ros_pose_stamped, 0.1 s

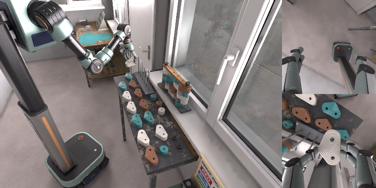R 535 -285 208, 17 -6 -98, 6 100 -5, 52, tips 0 -35 145, 12 34 146, -12 34 146. L 424 327 176, 0 0 -100, 0 -100 0, 126, tips 0 75 145, 12 -74 147, -12 -74 147. Base. Camera -295 -1039 782, 61 49 -62, 62 -78 0
right_pose: {position: {x: 0.5350, y: -0.2853, z: 0.2079}, orientation: {x: 0.027, y: 0.996, z: -0.030, w: 0.086}}
right_gripper: {position: 0.0520}
right_thumb: {thumb_x: 0.0000, thumb_y: -0.0346, thumb_z: 0.1453}
right_index: {index_x: 0.0115, index_y: 0.0345, index_z: 0.1464}
right_middle: {middle_x: -0.0115, middle_y: 0.0344, middle_z: 0.1463}
left_pose: {position: {x: 0.4243, y: 0.3269, z: 0.1759}, orientation: {x: 1.000, y: 0.000, z: 0.000, w: 0.000}}
left_gripper: {position: 0.1261}
left_thumb: {thumb_x: 0.0000, thumb_y: 0.0751, thumb_z: 0.1454}
left_index: {index_x: 0.0115, index_y: -0.0741, index_z: 0.1465}
left_middle: {middle_x: -0.0115, middle_y: -0.0741, middle_z: 0.1465}
base: {forward: 0.0000, left: 0.0000, turn_left: 0.000}

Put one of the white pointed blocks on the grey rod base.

right_pose: {position: {x: 0.5400, y: -0.2948, z: 0.2159}, orientation: {x: -0.053, y: 0.995, z: -0.041, w: 0.080}}
right_gripper: {position: 0.0373}
right_thumb: {thumb_x: 0.0000, thumb_y: -0.0119, thumb_z: 0.1394}
right_index: {index_x: 0.0115, index_y: 0.0158, index_z: 0.1425}
right_middle: {middle_x: -0.0115, middle_y: 0.0161, middle_z: 0.1426}
left_pose: {position: {x: 0.4241, y: 0.3273, z: 0.1759}, orientation: {x: 1.000, y: 0.000, z: 0.000, w: 0.000}}
base: {forward: 0.0000, left: 0.0001, turn_left: 0.000}
